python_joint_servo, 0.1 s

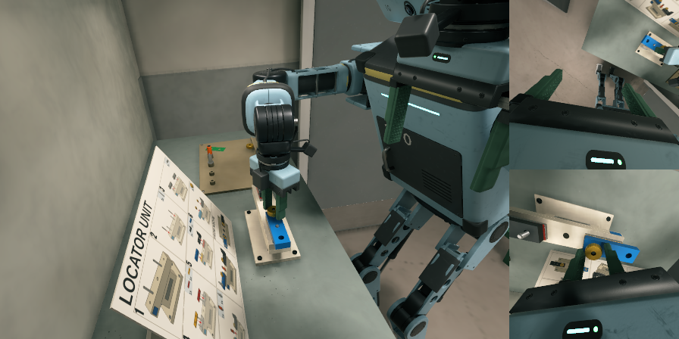R joints 114 8 -86 81 -91 94 -122, 510 14 984, 1 -2 -100, -25 97 -2, 36. L joints 149 51 -89 97 118 -115 52, 432 292 1239, 0 0 -100, 0 -100 0, 110. Torso joints 432. Base. Camera 721 501 1407, -28 -81 -51, -93 36 -5
right.servo_j([1.997, 0.135, -1.508, 1.410, -1.584, 1.649, -2.125])
right.gripper.move(0.036)
left.servo_j([2.608, 0.887, -1.545, 1.685, 2.058, -2.013, 0.916])
left.gripper.move(0.110)
torso.move(0.432)
base.move(0.000, 0.000, 0.000)

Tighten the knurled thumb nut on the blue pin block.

right.servo_j([1.997, 0.133, -1.508, 1.407, -1.582, 1.651, -2.650])
